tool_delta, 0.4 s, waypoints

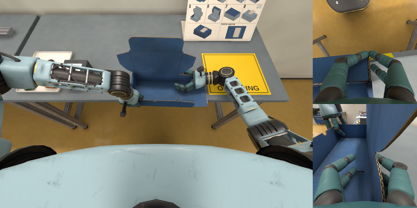R 109 568 379, -95 30 8, 7 -3 100, 39, tips 19 -28 131, 19 27 131, -19 27 131, -19 -28 131. L -112 577 268, 3 98 17, -99 0 17, 0, tips 19 15 129, 19 0 126, -19 -7 123, -19 21 129. Base. Head 0 66. Camera 1418, 0 91 41, 100 0 0

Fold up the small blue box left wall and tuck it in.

R492499502499499499485t500500500i500496499m500499500r500499500 L499500500500500500505t500501500i500495501m500500500r500500499 B500500500
